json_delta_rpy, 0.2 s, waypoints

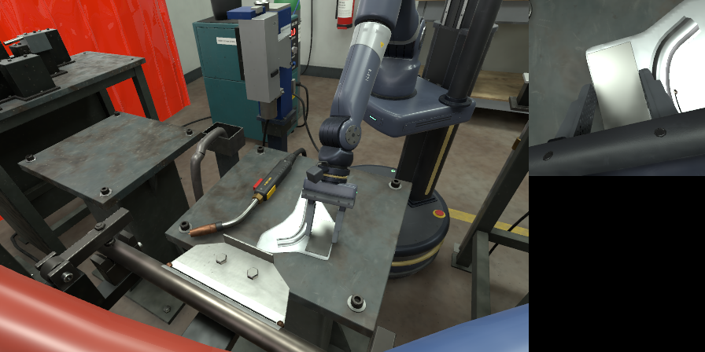R 510 437 19, 33 43 -84, 79 -61 0, 49. Camera 712 824 526, -17 -77 -62, -96 27 -7

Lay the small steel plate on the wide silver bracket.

{"arm": {"position": {"x": -0.6, "y": 0.0, "z": -1.9}, "rotation": {"roll": 0.0, "pitch": 0.1, "yaw": 0.0}, "grip": 0.54}}
